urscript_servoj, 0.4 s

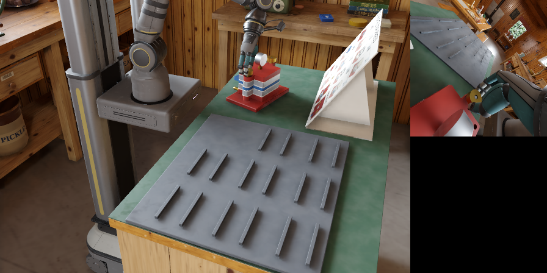R joints -4 8 22 106 -34 89 131, 394 45 123, 0 0 -100, -12 -99 0, 22, tips 11 22 104, 15 58 106, 3 56 105. Torso joints 490. Base. Camera 728 -1112 657, -32 77 -55, 92 38 -1
servoj([-0.0639, 0.1459, 0.3923, 1.8538, -0.5879, 1.5558, 2.2833])
rq_move(184)
set_thumb([0.011, 0.022, 0.104])
set_index([0.015, 0.058, 0.106])
set_middle([0.003, 0.056, 0.105])
set_torso([0.490])
set_base([0.000, 0.000, 0.0000])

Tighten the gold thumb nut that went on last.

servoj([-0.0657, 0.1862, 0.3823, 1.8053, -0.5539, 1.6109, 2.3547])
rq_move(233)
set_thumb([0.024, 0.051, 0.092])
set_index([0.016, 0.035, 0.098])
set_middle([0.004, 0.048, 0.102])
